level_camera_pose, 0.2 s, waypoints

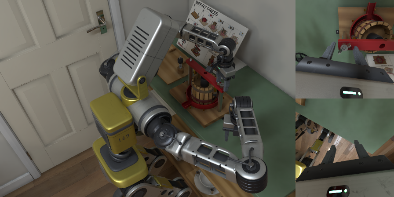R 262 1047 747, 0 100 0, 97 0 -26, 58. L 250 996 1017, 0 100 0, -32 0 95, 56. Base. Camera 1198, -7 72 69, 100 9 0
R565762437500600500597500474058 L562749504500600500468500595056 B500500500

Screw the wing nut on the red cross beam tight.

L562749504500600500428500569056
